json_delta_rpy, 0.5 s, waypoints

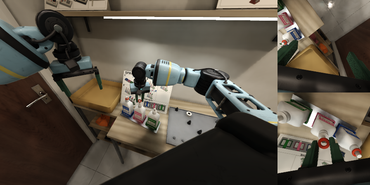R 505 -197 214, 0 0 -100, 21 98 0, 25. L 467 61 405, 0 0 -100, 0 100 0, 110. Base. Camera 110 -32 638, 71 -29 -65, -37 -93 0

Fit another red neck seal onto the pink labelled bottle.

{"right": {"position": {"x": 0.8, "y": -1.4, "z": -11.6}, "rotation": {"roll": 0.0, "pitch": -0.1, "yaw": 0.0}, "grip": 0.17}, "left": {"position": {"x": 0.1, "y": -0.3, "z": 0.1}}, "base": {"forward": -0.1, "left": -0.1, "turn_left": 0.0}}
